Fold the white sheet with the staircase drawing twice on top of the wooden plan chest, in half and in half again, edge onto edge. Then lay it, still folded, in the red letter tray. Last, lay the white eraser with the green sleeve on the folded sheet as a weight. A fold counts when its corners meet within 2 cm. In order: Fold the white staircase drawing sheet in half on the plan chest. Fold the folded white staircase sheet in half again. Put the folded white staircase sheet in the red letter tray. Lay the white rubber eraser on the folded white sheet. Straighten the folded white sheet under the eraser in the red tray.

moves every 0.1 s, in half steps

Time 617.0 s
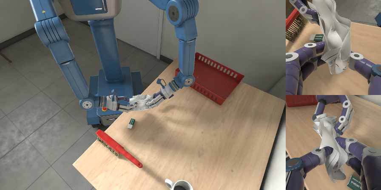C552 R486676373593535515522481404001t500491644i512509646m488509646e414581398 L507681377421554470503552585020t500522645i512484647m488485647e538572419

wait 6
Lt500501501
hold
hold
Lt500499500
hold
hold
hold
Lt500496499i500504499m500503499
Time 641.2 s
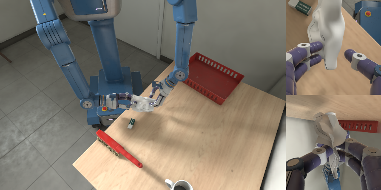C552 R487674375596524513484514598000t500493643i512507645m488508645e413584399 L511678380447584493487500599034t500526645i512475646m488474646e534552417

Li500501500
Lm500503500
hold
L502496504
L508488504
L510482506
L508486506
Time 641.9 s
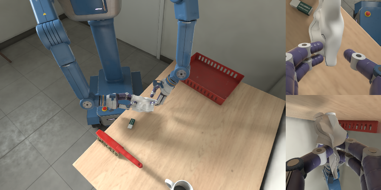C552 R487674375596524513484514598000t500493643i512507645m488508645e413584399 L513676381446584493487500599032t500525645i512476646m488476646e536551418

hold
hold
Lt500498500i500502500m500501500
Lt500496500i500504500m500504500
Lt500496500i500504500
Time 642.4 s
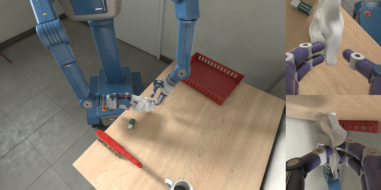C552 R487674375596524513484514598000t500493643i512507645m488508645e413584399 L513676381447584493487500599029t500524645i512477646m488477646e536550419

Lt500496500i500504500m500504500
Lt500496500i500504500m500504500
Lt500496500i500504500
Lt500496500i500504500m500504500
Lt500496500i500504500m500504500
Lt500496500i500505500
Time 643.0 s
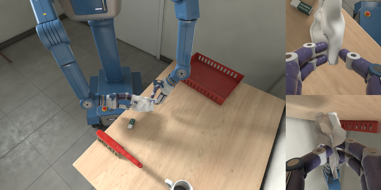C552 R487674375596524513484514598000t500493643i512507645m488508645e413584399 L513676381447584493487500599016t500517645i512483647m488484646e536550419

Lt500496500i500505500m500504500
Lt500495500i500506500m500504501
Lt500495500i500506499
Lt500495500i500507499m500505500
Lt500494500i500507499m500506500
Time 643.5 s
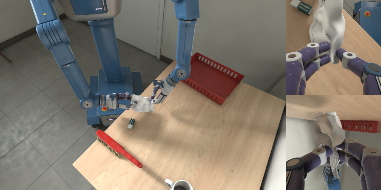C552 R487674375596524513484514598000t500493643i512507645m488508645e413584399 L513676381447584493487500599006t500512646i512488648m488490647e536550419

Lt500494499i500507499m500506499
Lt500493499i500508499m500506499
Lt500498499i500508499m500507499
Ri500488495 Li500509498
Li500509498m500507499
Lt500491497i500507497m500504498
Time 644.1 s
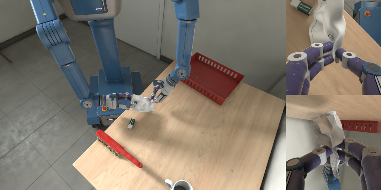C552 R487674375596525513484514598000t500492643i512506645m488508645e413584399 L513676381447584493487500599001t500512647i512492648m488495648e536550419

Rm500486494 Lt500484494i500510495m500508496
Rt500516491 Lt500479490i500514492m500512493
hold
Li500514493
Lt500482491
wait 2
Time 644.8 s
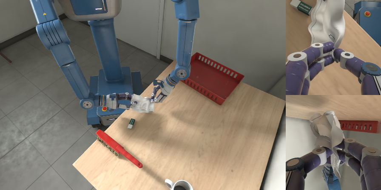C552 R487674375596525513483514598000t500492644i512506645m488508646e413584399 L513676381447584493487500599000t500509646i512494647m488496647e536550419

Lt500484492i500513494m500510495
Lt500494496i500503497m500500498
Lt500511499i500487499m500485500
Lt500520499i500480499m500478500
Ri500488494 Lt500522501i500479500m500478501
Lt500513500i500487500m500487500
Lt500504500i500495500
